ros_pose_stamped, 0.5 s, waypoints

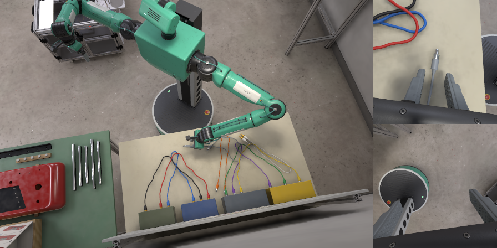R 347 -434 375, 0 0 -100, 0 -100 0, 110. L 382 342 64, 23 -36 -91, -85 -52 -1, 32. Base. Camera 729 568 1546, -28 -21 -94, -53 84 -3
right_pose: {position: {x: 0.3471, y: -0.4337, z: 0.3749}, orientation: {x: -1.000, y: 0.000, z: 0.000, w: 0.001}}
right_gripper: {position: 0.1100}
left_pose: {position: {x: 0.3822, y: 0.3416, z: 0.0644}, orientation: {x: 0.850, y: -0.479, z: 0.192, w: 0.101}}
left_gripper: {position: 0.0324}
base: {forward: 0.0000, left: 0.0000, turn_left: 0.000}

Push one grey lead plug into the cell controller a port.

right_pose: {position: {x: 0.3475, y: -0.4331, z: 0.3750}, orientation: {x: -1.000, y: -0.001, z: 0.000, w: 0.001}}
left_pose: {position: {x: 0.3903, y: 0.3287, z: 0.0280}, orientation: {x: 0.851, y: -0.479, z: 0.192, w: 0.101}}
left_gripper: {position: 0.0234}
base: {forward: 0.0001, left: -0.0003, turn_left: 0.000}
